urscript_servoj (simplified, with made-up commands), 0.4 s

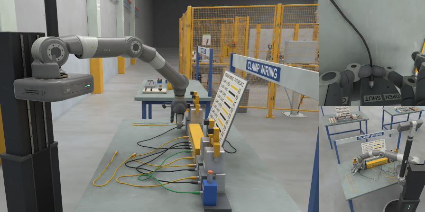R joints -62 82 -1 45 -3 56 -75, 383 681 889, -7 15 -99, -42 89 16, 0, tips 0 -12 158, 30 97 176, 0 9 161, -30 105 172. Torso joints 970. Base. Camera 933 -948 1409, -37 90 -22, 92 38 0
servoj([-1.0895, 1.4371, -0.0237, 0.7823, -0.0532, 0.9732, -1.3149])
rq_move(255)
set_thumb([0.000, -0.012, 0.158])
set_index([0.030, 0.097, 0.176])
set_middle([0.000, 0.009, 0.161])
set_ring([-0.030, 0.105, 0.172])
set_torso([0.970])
set_base([0.000, 0.000, 0.0000])

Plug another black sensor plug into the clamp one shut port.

servoj([-1.0853, 1.4572, -0.0256, 0.7437, -0.0596, 0.9953, -1.3225])
set_thumb([0.000, 0.001, 0.150])
set_index([0.030, 0.095, 0.177])
set_middle([0.000, -0.013, 0.147])
set_ring([-0.030, 0.108, 0.170])
set_base([0.000, 0.000, 0.0001])
